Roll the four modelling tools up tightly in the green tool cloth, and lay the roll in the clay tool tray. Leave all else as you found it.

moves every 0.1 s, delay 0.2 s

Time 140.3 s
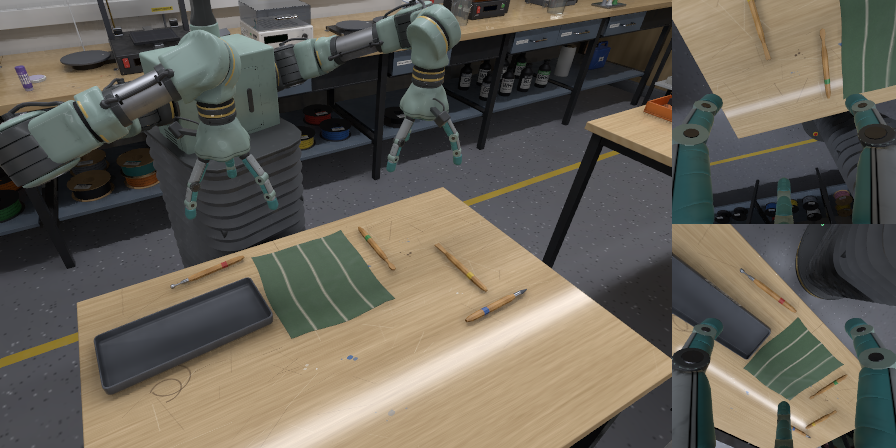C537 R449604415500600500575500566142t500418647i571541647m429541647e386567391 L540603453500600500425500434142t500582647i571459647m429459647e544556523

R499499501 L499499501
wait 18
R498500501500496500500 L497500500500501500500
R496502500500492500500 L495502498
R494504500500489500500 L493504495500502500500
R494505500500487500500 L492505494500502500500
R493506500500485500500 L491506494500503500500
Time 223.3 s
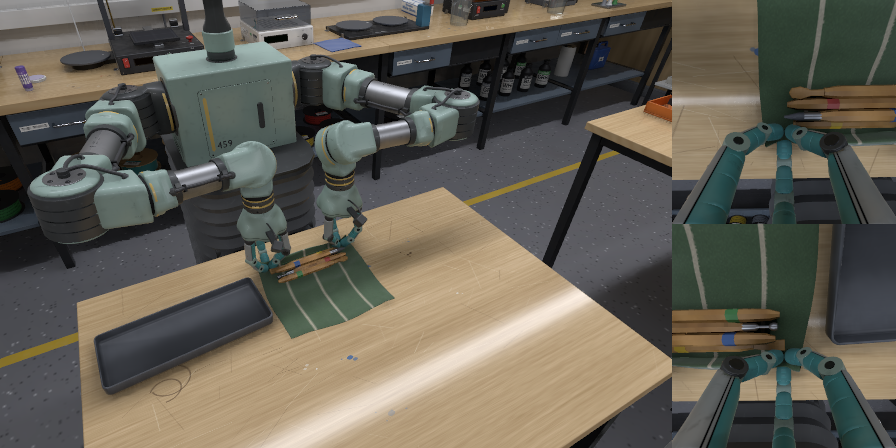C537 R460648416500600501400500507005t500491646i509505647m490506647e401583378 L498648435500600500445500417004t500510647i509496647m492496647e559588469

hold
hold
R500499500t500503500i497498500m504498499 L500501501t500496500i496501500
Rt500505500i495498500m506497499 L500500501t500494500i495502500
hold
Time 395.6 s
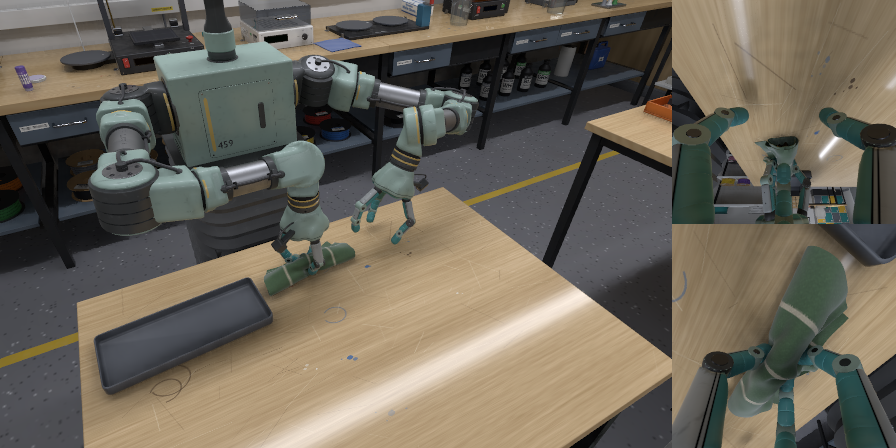C537 R481647417499600502446498584026t500477647i515512644m485512645e419583383 L518641438465591477585521451089t500553646i546474647m455474646e572604511

R499493500t500507498i500496500m501496499
R499492500m500496500
R498491501t500506498i501497500m499497500
R498491501t500505499i502498501m498497501
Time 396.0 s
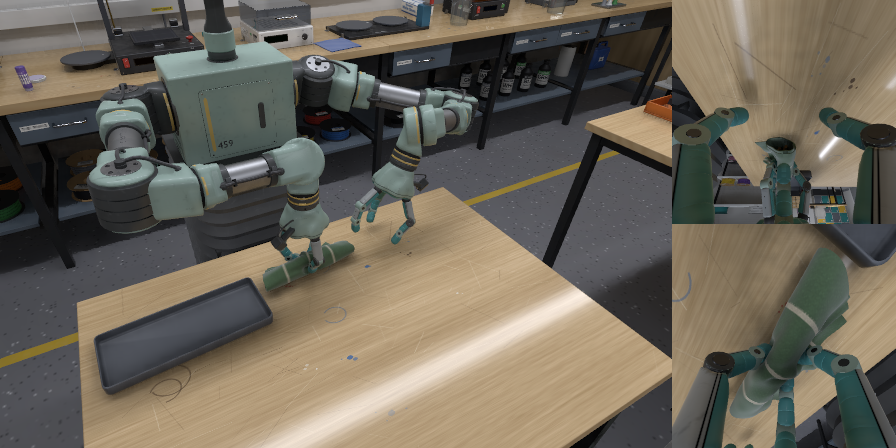C537 R481646417499600502446498584025t500477647i515512645m485512645e419581383 L517641438465591477585521451089t500553646i546474647m455474646e572604511

R499493501t500504499i503498501m497498501
R499495500
hold
hold
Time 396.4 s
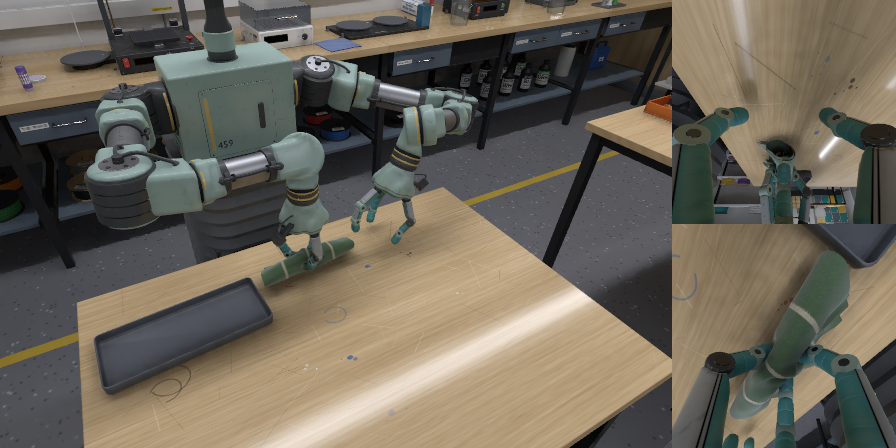C537 R481643417499600502446497584027t500478647i517512646m482512646e419580383 L517641438465591477585521451089t500553646i546474647m455474646e572604511

Ri501499500
hold
hold
R498497500
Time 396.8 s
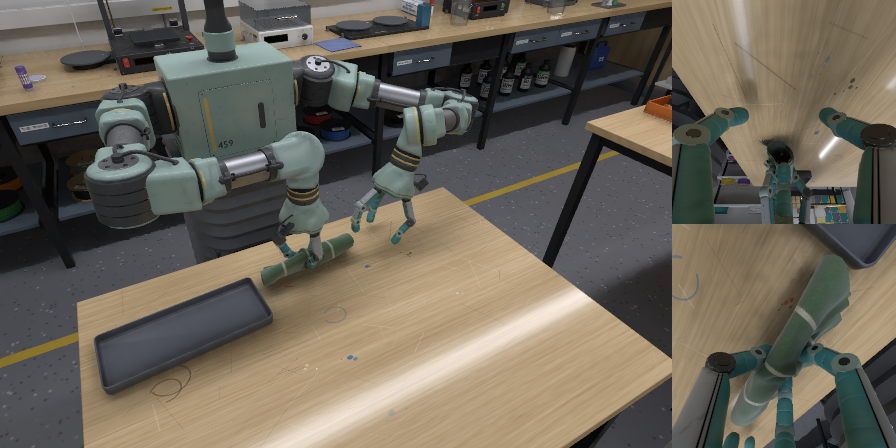C537 R481643417499600502446497584027t500479647i518512646m482512646e419580383 L518641438465591477585521451089t500553646i546474647m455474646e572604511

R497495500m499499500
R496493499
R495491498i501499500
R495491498
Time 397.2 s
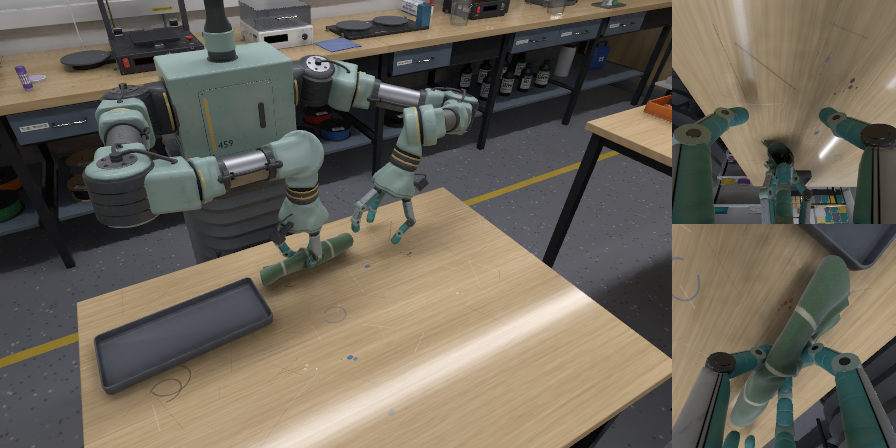C537 R480642416499600502446498584028t500479647i518512646m481512647e418579383 L518641438465591477585521451089t500553646i546474647m455474646e572604511

R495490498
R495490499
R495489498
R495490498
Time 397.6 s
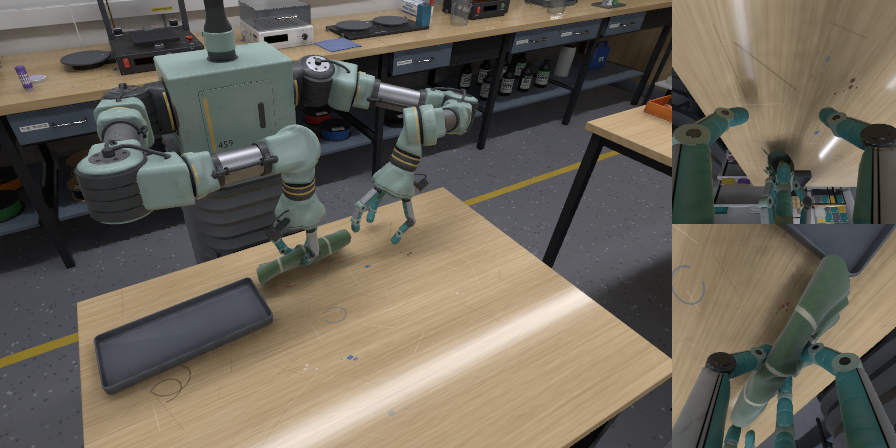C537 R479639415499600502446498584028t500479647i519512646m481513647e416577383 L517641438465591477585521451089t500553646i546474647m455474646e572604511

R496490498
R496492499
R497493500
R497495500
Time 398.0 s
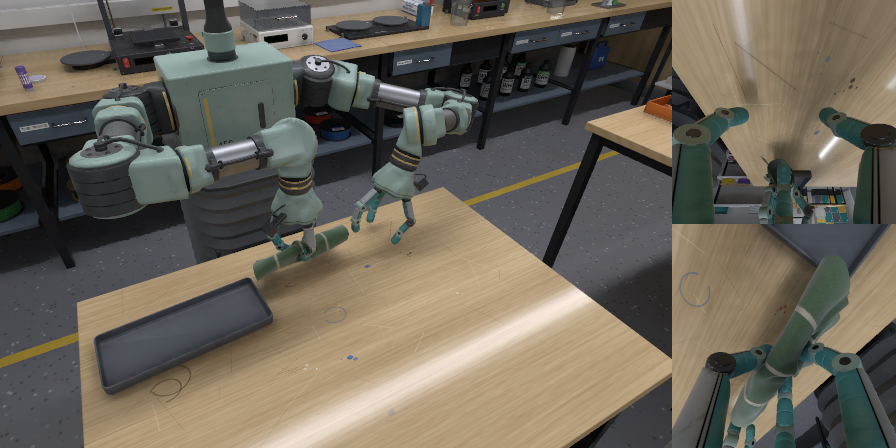C537 R477636415499600502446498584028t500479647i519512646m481513647e415574382 L517641438465591477585521451089t500553646i546474647m455474646e572604511

hold
hold
hold
hold
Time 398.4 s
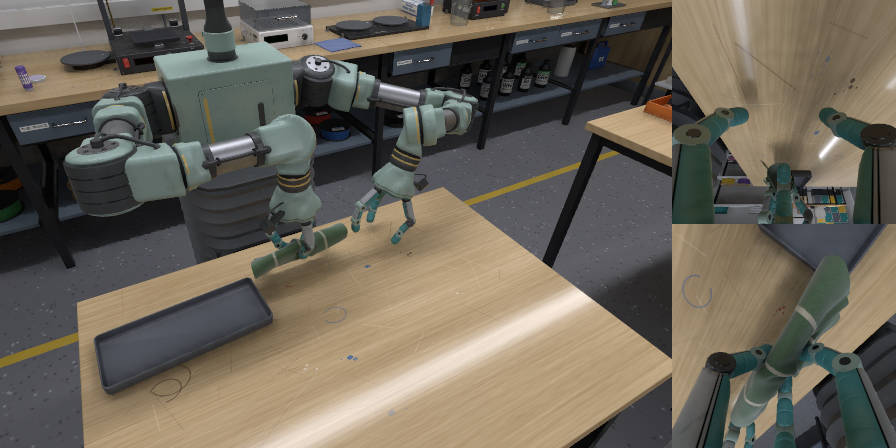C537 R477635414499600502446497584028t500479647i519512646m481513647e415574382 L517641438465591477585521451089t500553646i546474647m455474646e572604511

hold
hold
hold
hold
hold
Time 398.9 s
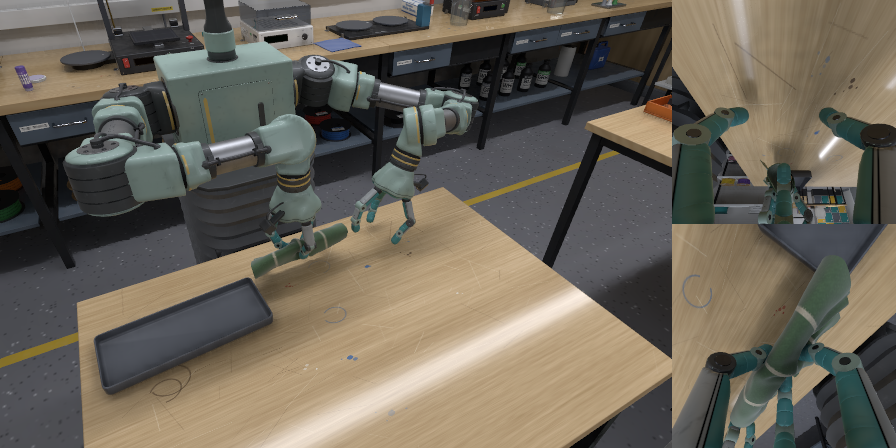C537 R477635414499600502446498584028t500479647i519512646m481512647e415574382 L518641438465591477585521451089t500553646i546474647m455474646e572604511

hold
R497498498
R494497494
R491496490
R490496489
R490496488
R489496487
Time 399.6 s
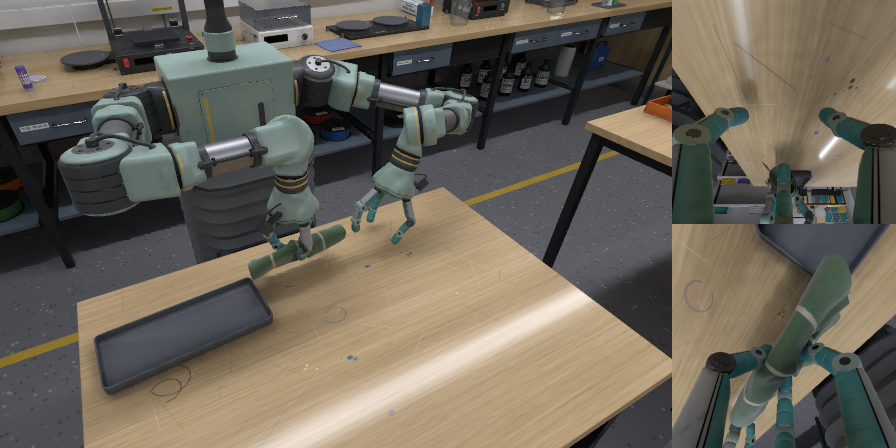C537 R475634412499600502446498584028t500479647i519512646m481512647e411573381 L518641438465591477585521451089t500553646i546474647m455474646e572604511

R489496486
R488495486
R487495485
R486495484
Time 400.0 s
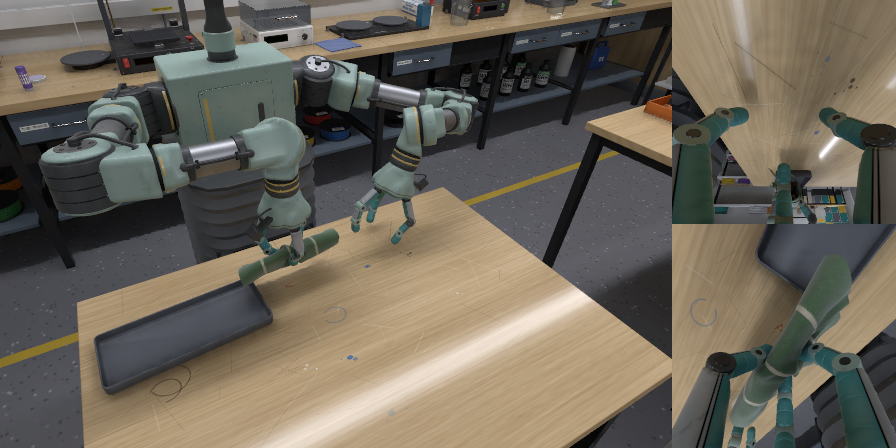C537 R472633407499600502446498584028t500479647i519512646m481512647e406572380 L517641438465591477585521451089t500553646i546474647m455474646e572604511

R486496483
R486496483
R485496482499500499500
R484496482498500499500
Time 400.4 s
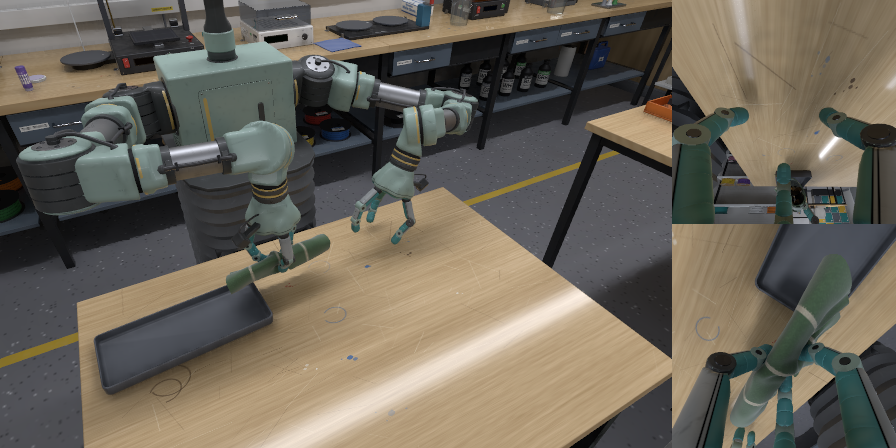C537 R467632400499600502446497584028t500479647i519512646m481512647e399571379 L517641438465591477585521451089t500553646i546474647m455474646e572604511

R482496482495500497500
R482496483493501496500
R481496484491500494500
R481497484491500494500
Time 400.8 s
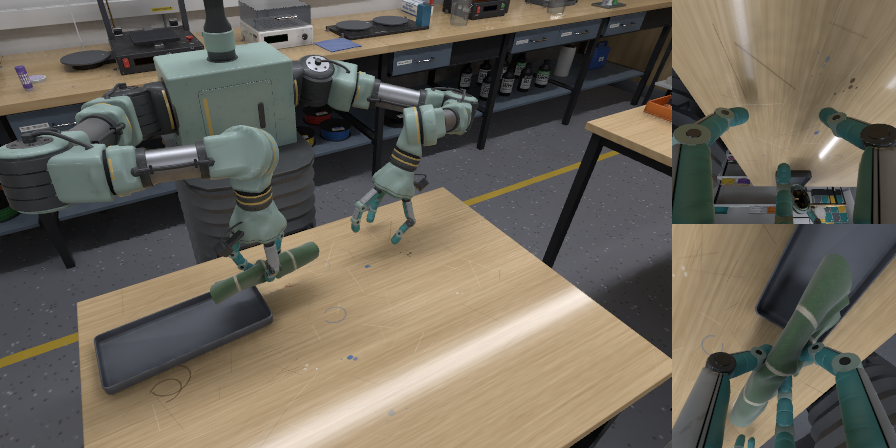C537 R461631393501600498446502584028t500479647i519512646m481512647e391570379 L518641438465591477585521451089t500553646i546474647m455474646e572604511

R481497483491500494500
R481498484491501494500
R481498484490501494500
R480499485490501494500
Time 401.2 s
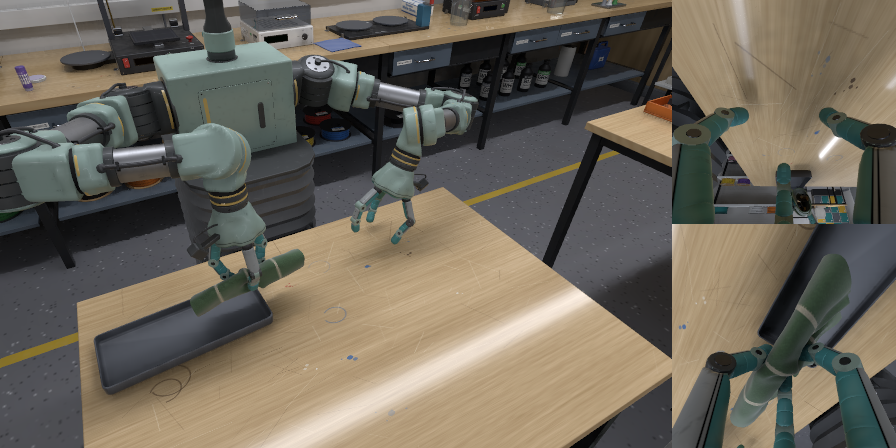C537 R455630386509599487447516583028t500479647i519512646m481512647e380570379 L517641438465591477585521451089t500553646i546474647m455474646e572604511

R480499485491500494500
R481499485491500494500
R481500486491500494500
R481500487491500495500
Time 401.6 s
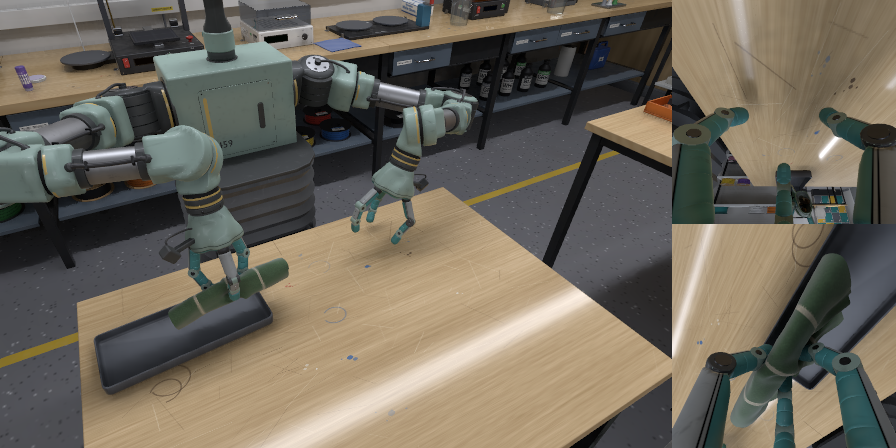C537 R448630380517595475449530581028t500479647i519512646m481513647e368571380 L517641438465591477585521451089t500553646i546474647m455474646e572604511

R481500487492500495500
R483500487492501495500
R483501488492501495500
R484501489492500495500
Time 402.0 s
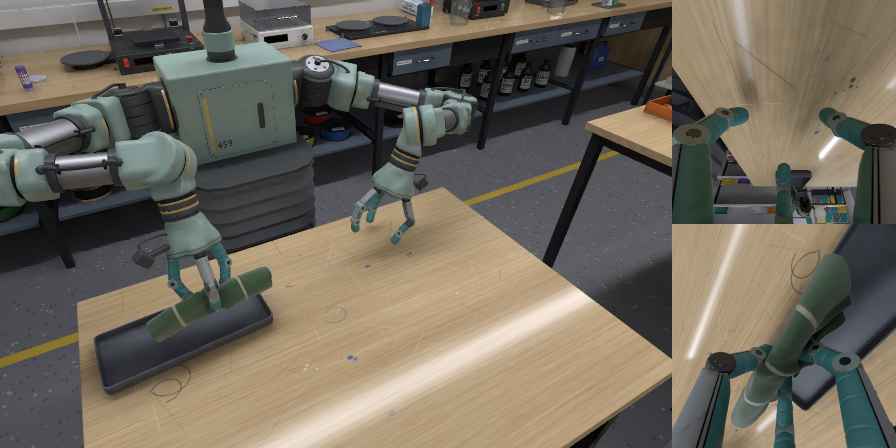C537 R442630374523591465452542577028t500479647i519512646m481513647e358574382 L517641438465591477585521451089t500553646i546474647m455474646e572604511

R484502489493500495500
R486502490493500496500
R488504492494501496500
R490506493494500496500
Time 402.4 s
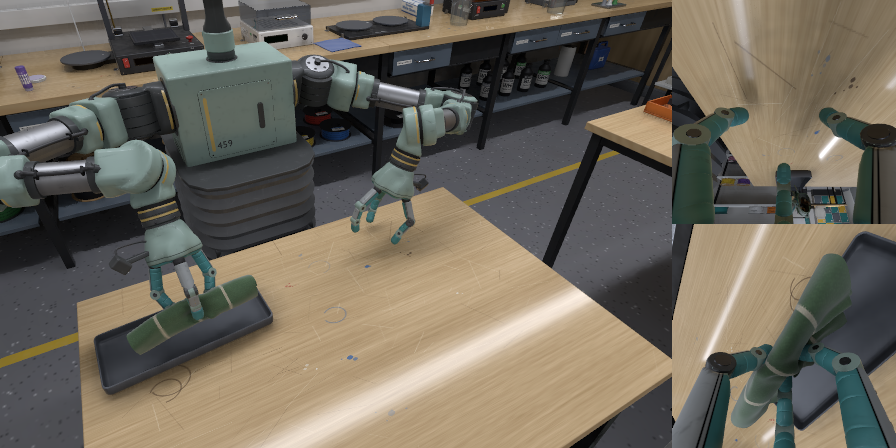C537 R436631369529585456456552573028t500479647i519512646m481513647e349577385 L517641438465591477585521451089t500553646i546474647m455474646e572604511

R493508495
R495508497498500499500
R498505499
hold
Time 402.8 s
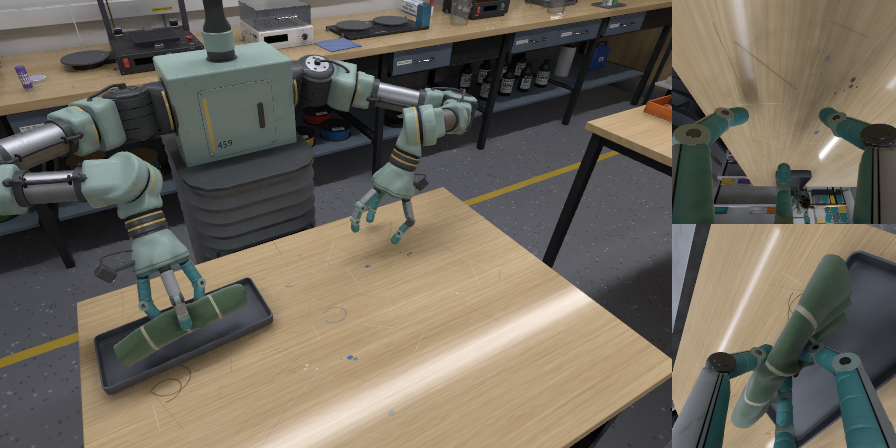C537 R433634367532581451458559569028t500479647i519512646m481513647e344581387 L517641438465591477585520451089t500553646i546474647m455474646e572604511

hold
hold
hold
hold
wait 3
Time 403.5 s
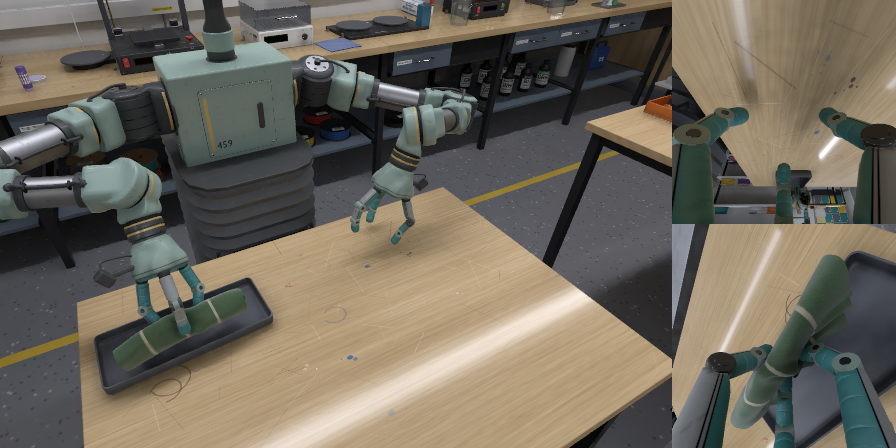C537 R433635366532581450458559569028t500479647i519512646m481513647e344581387 L517641438465591477585520451089t500553646i546474647m455474646e572604511

R503496498
R505494494
R507493492
R506495491
R506497491
R506498490
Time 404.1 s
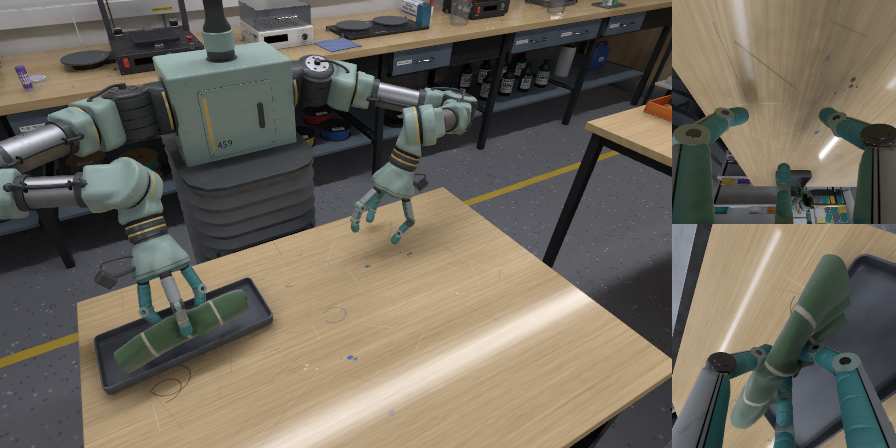C537 R435634364532581450458559569028t500479647i519512646m481513647e346581386 L517641438465591477585520451089t500553646i546474647m455474646e572604511

R507499491
R507499491
R507500491
R506500490
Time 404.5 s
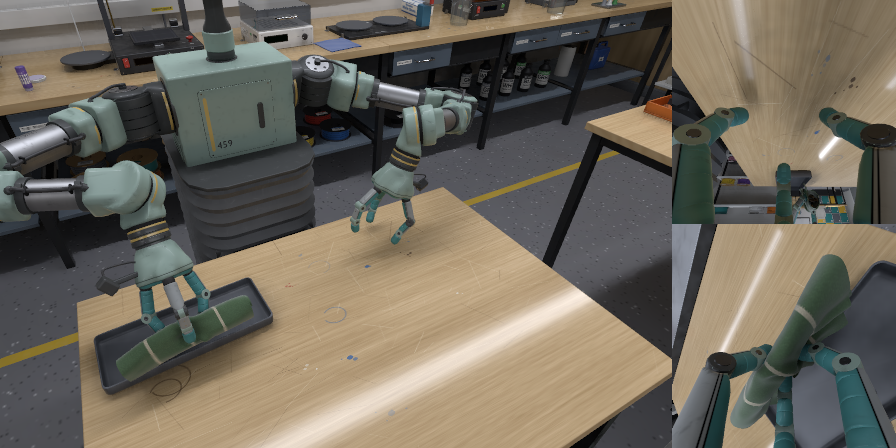C537 R437634360532581451458559569028t500479647i519512646m481513647e349581385 L517641438465591477585520451089t500553646i546474647m455474646e572604511

R506502491
R505504492
R503507495
R500508499
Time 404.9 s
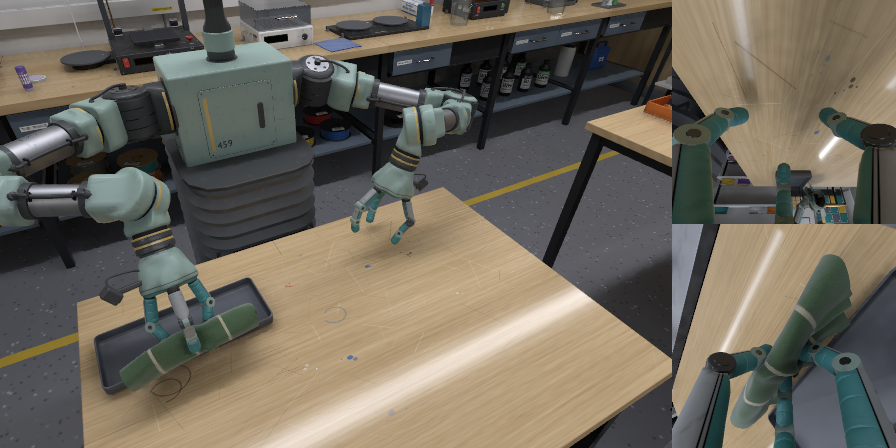C537 R440635356532581451458559569028t500479647i519512646m481513647e351582384 L517641438465591477585520451089t500553646i546474647m455474646e572604511

R498507504
R496505507
R494503510e495498502
R492501511e495498502
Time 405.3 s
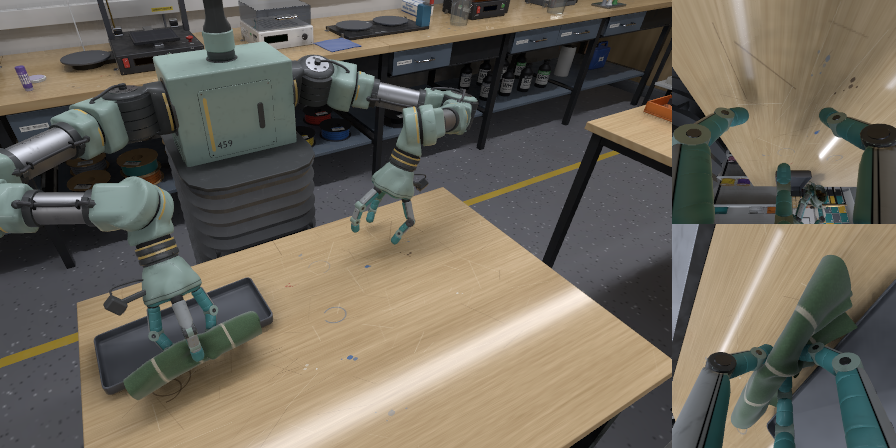C537 R440638356532581450458559569028t500479647i519512646m481513647e351584384 L517641438465591477585521451089t500553646i546474647m455474646e572604511

R492499512
R493497511
R492500512
R493499511
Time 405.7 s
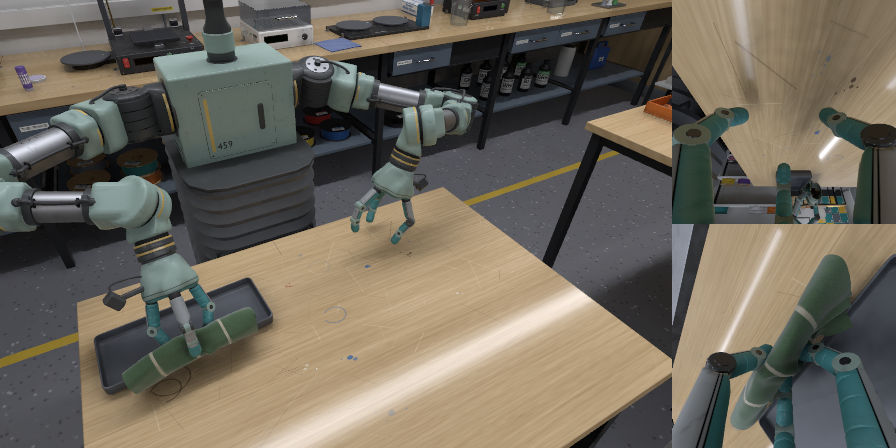C537 R438638359532581450458559569028t500479647i519512646m481513647e349583385 L517641438465591477585520451089t500553646i546474647m455474646e572603511

R495498508
hold
hold
hold
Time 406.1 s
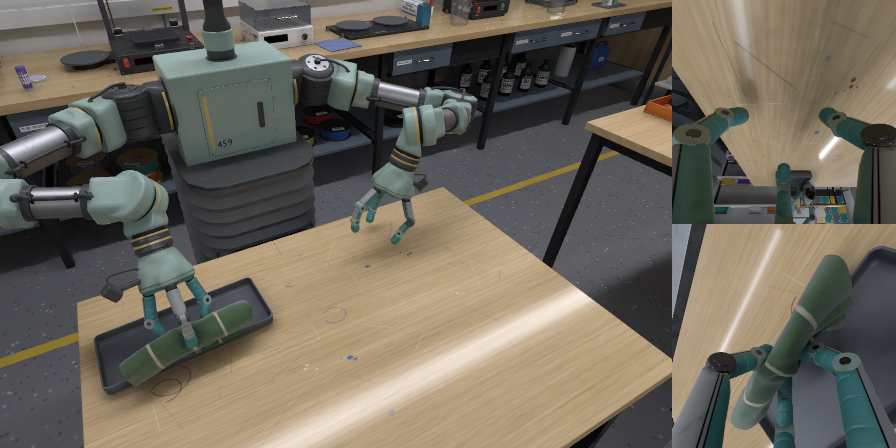C537 R435639363532581450458559569028t500479647i519512646m481513647e347583386 L517641438465591477585521451089t500553646i546474647m455474646e572603511

hold
R499499502500501500500
R498501504500502500500
R497503505500503501500
R497504506500503501500
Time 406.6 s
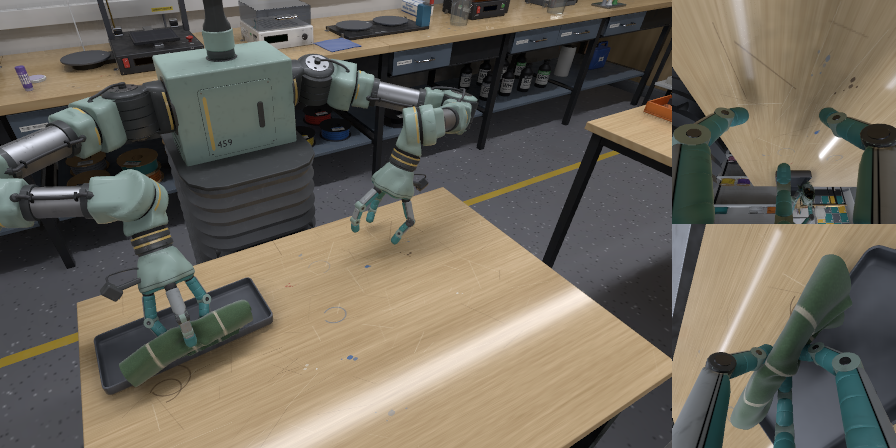C537 R435639363531581450459559570028t500479647i519512646m481513647e347583386 L517641438465591477585520451089t500553646i546474647m455474646e572603511

R497505506499503501500
R496506506
R496506506
R496506506
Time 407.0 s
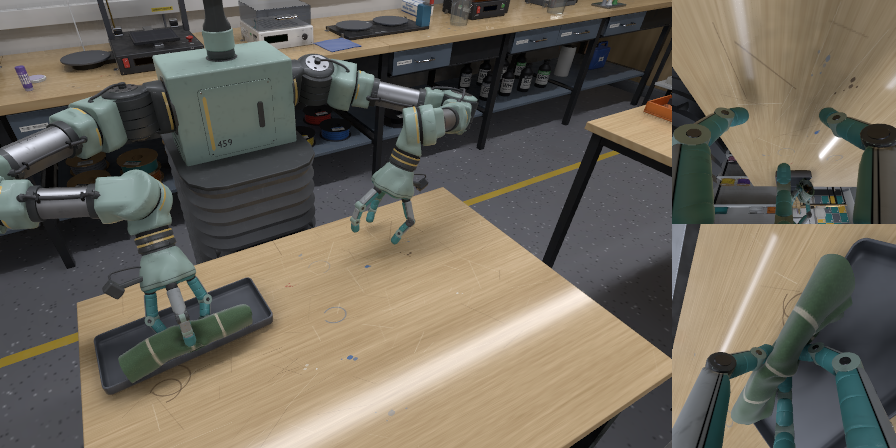C537 R434641365528581448460559570028t500479647i519512646m480513647e348584385 L517641438465591477585520451089t500553646i546474647m455474646e572603511

R496504507t500501500
R496503507
R496502506
R496502506
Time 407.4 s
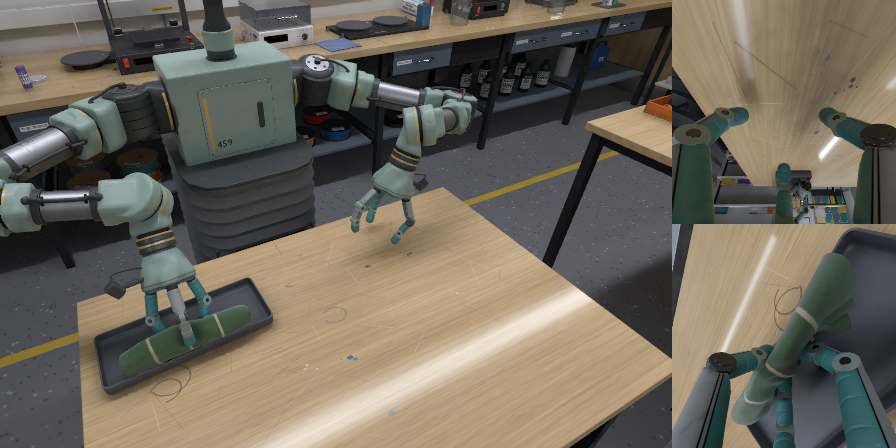C537 R433643367528581448461559571028t500480647i519512646m480512647e347585385 L517641438465591477585521451089t500553646i546474647m455474646e572603511

R496501506
R497501506
R498500504
hold
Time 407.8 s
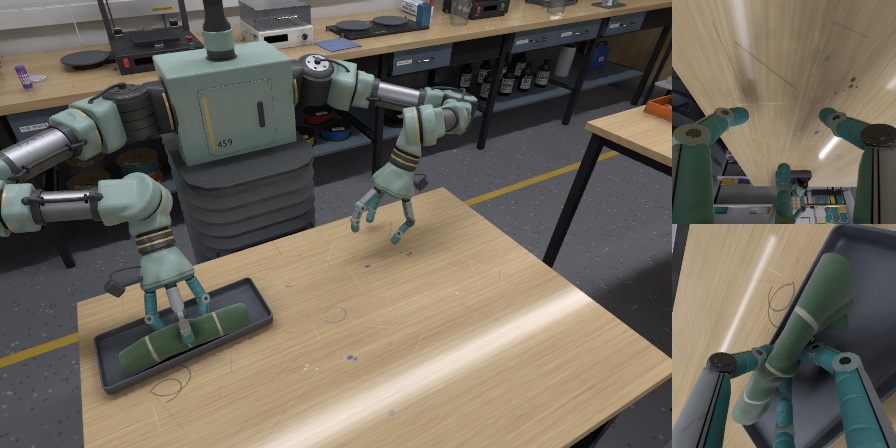C537 R431644369528581448461559571028t500479647i519512646m480512647e346586386 L517641438465591477585520451089t500553646i546474647m455474646e572603511

hold
hold
R499499501
R499500502501499500500
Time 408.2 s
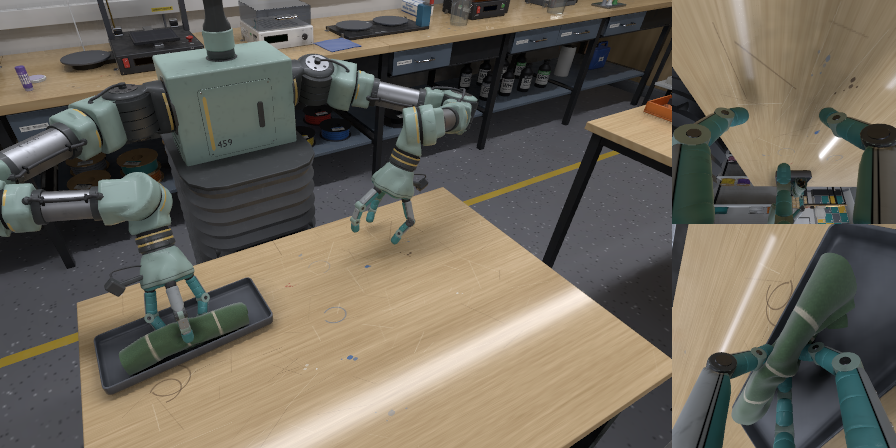C537 R431644369528581448461559571028t500479647i519512646m480512647e346586386 L517641438465591477585520451089t500553646i546474647m455474646e572603511

R499501502
R499502502501499500500
R499502501
R499502501501500500500
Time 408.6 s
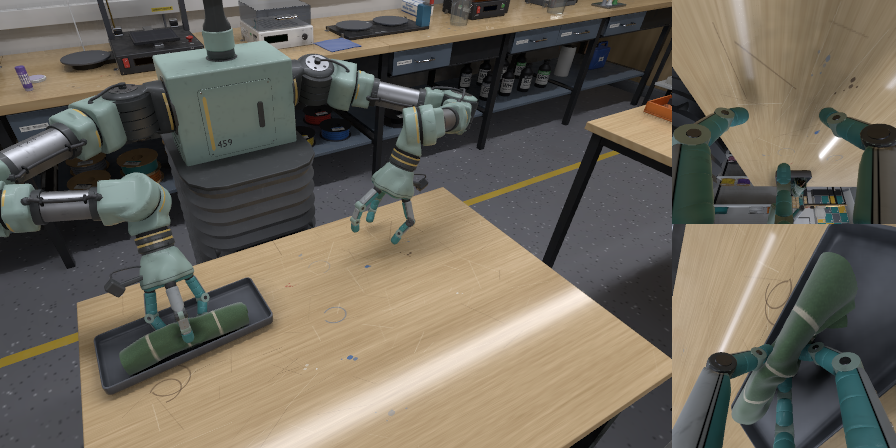C537 R431645370529581449460558571028t500479647i519512646m480512647e346586386 L517641438465591477585520451089t500553646i546474647m455474646e572603511

hold
hold
R499499501
hold
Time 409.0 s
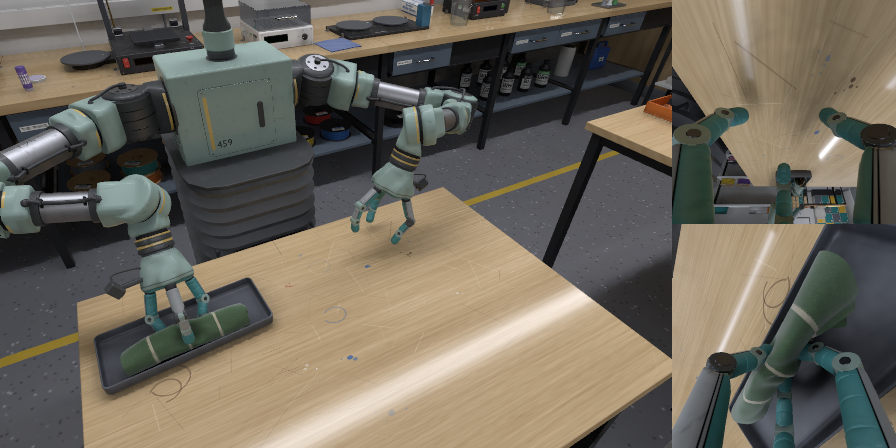C537 R431646370529582450460558571028t500479647i519511646m480512647e346587386 L517641438465591477585520451089t500553646i546474647m455474646e572603511

hold
R499497501
R499496501t500498500i503501501m498501500
R499495501t500490500i509505501m491504500
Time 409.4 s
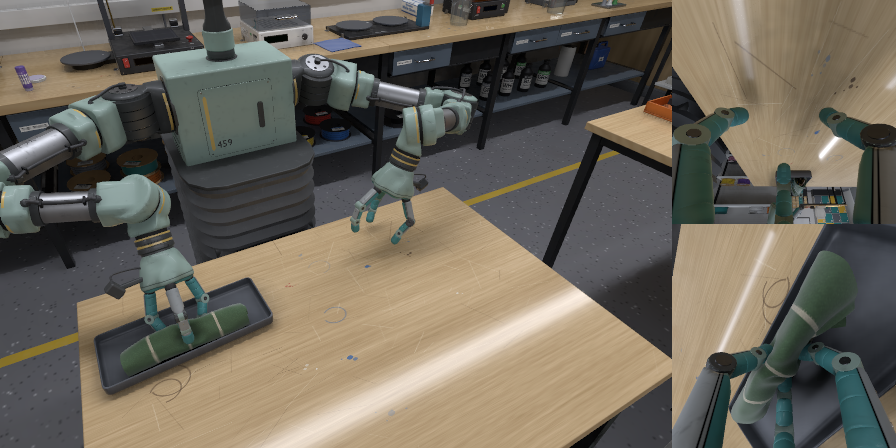C537 R431646370529582450460557571028t500479647i519511646m480512647e346587386 L517641438465591477585521451089t500553646i546474647m455474646e572603511

R499495502t500483499i514508500m486507500
R498495503501500501500t500484499i513507500m487507500
R497495504502499501500
R497494504503499502500t500496500
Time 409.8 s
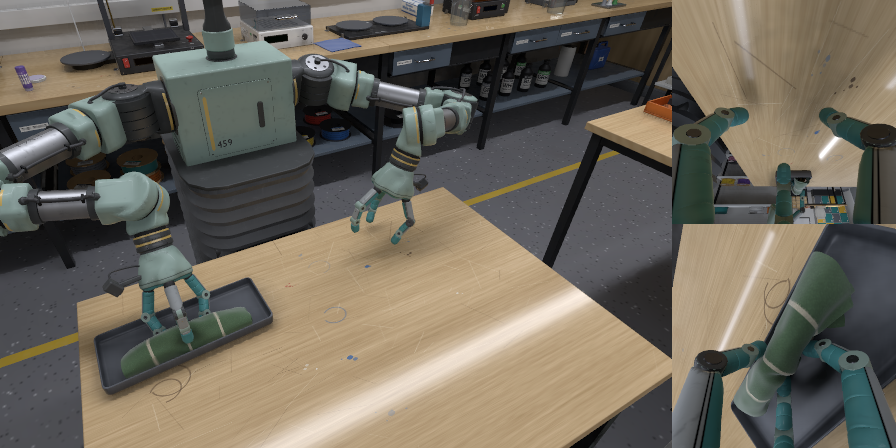C537 R431644370528582451460557571056t500464647i531518647m469518647e345586386 L517641438465591477585520451089t500553646i546474647m455474646e572603511

R497492504504499502500
R498488504505500503500
R499485503506500503500
R500483502508499504500
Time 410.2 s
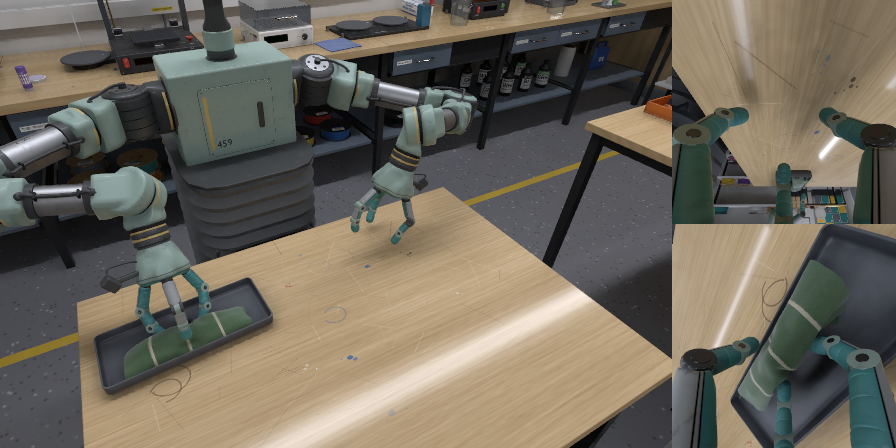C537 R429642371527585455457552574064t500460646i535520647m465520647e345584387 L517641438465591477585520451089t500553646i546474647m455474646e572603511

R500483501509499505500e507484498
R500481499509499506500e508483497
R500481499509499506500e509484497
R501481499508498505500e508484498
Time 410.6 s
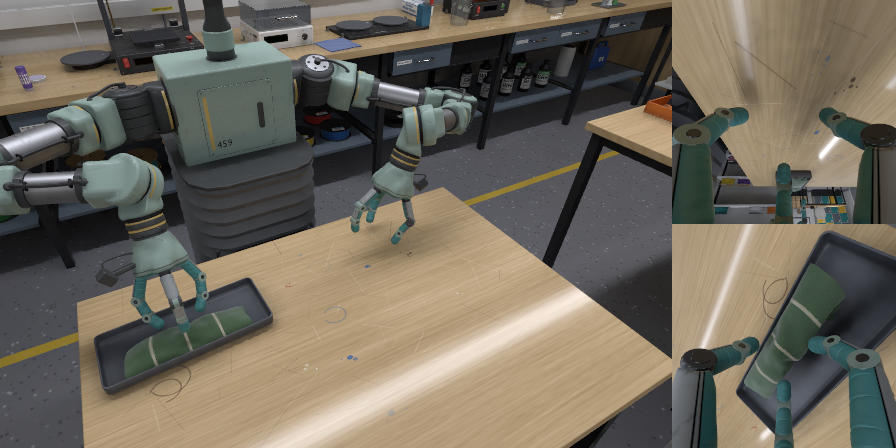C537 R429636372521591465454541578064t500460646i535520647m465520647e347578386 L517641438465591477585520451089t500553646i546474647m455474646e572604511

R500485500507499504500e509489498
R500490500505499502500e506493499
R500494501e504498499
hold
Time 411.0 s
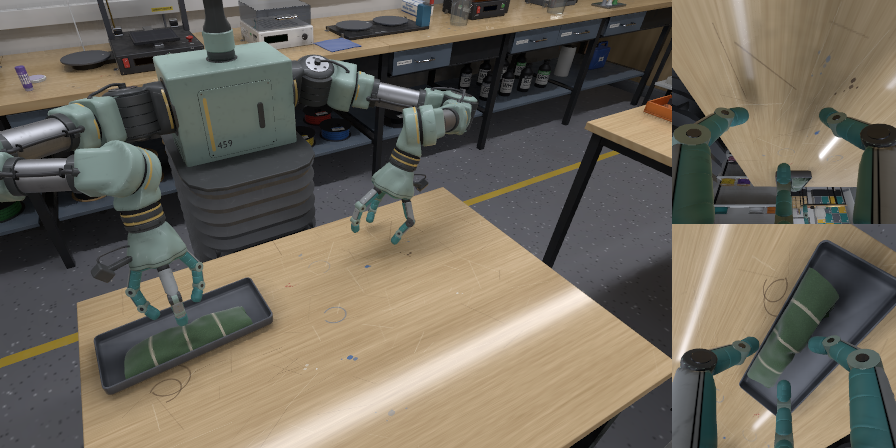C537 R430630371517595474451532581064t500460646i535520647m465520647e349573386 L517641438465591477585521451089t500553646i546474647m455474646e572604511

hold
hold
R494499496501500501500t500492500i507505500m493504500
R489499492502500502500t500483500i515509500m485508500
R484499488503500502500t500484500i515509500m486508500
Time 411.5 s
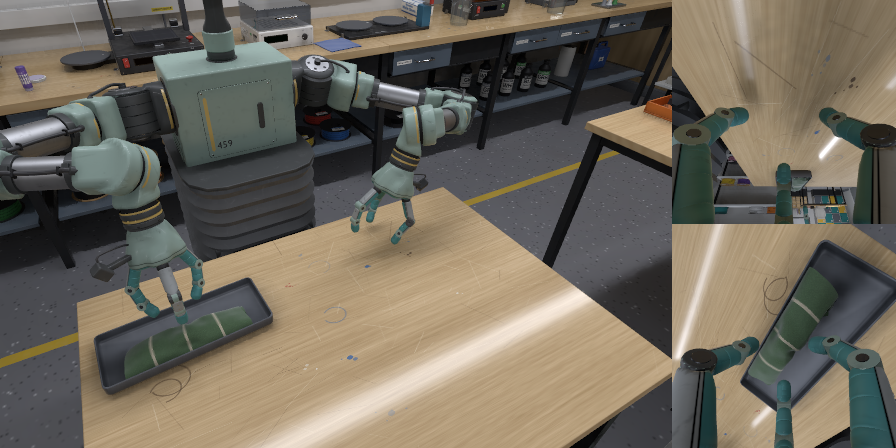C537 R429630371517595475450530581067t500458647i536520647m464521647e349573386 L517641438465591477585520451089t500553646i546474647m455474646e572604511

R481500487503500502500
R479500484504500502500t500496500
R477500483505500503500
R476499481505500503500m499501500
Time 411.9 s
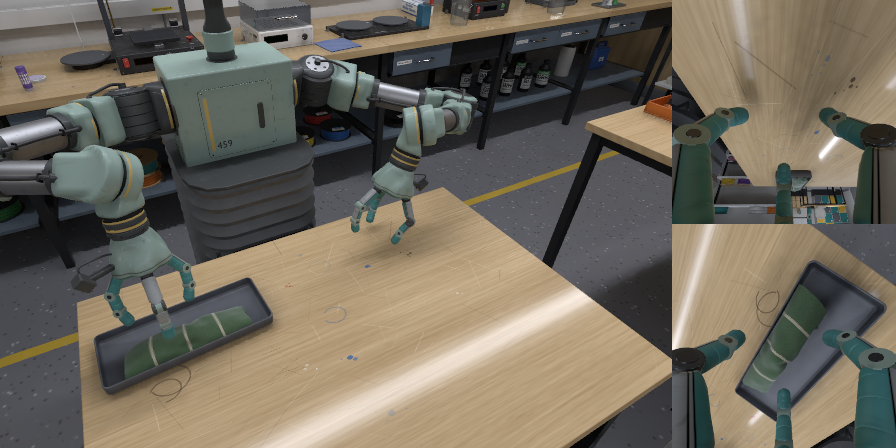C537 R423631366514597479449525582099t500443647i550529647m451528647e344574388 L517641438465591477585520451089t500553646i546474647m455474646e572604511

R475500481505499504500
R474501480505499504500
R474502480505500504500
R474504480505500504500
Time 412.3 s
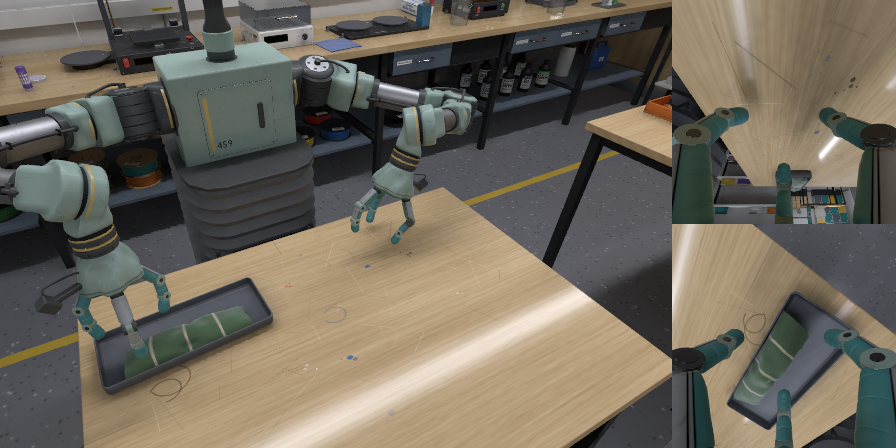C537 R413631359510599486447517583100t500442647i550529647m450529647e341574390 L517641438465591477585520451089t500553646i546474647m455474646e572604511

R474506481505500504500
R476507482505500503500
R478508483505500503500
R480508485504500503500
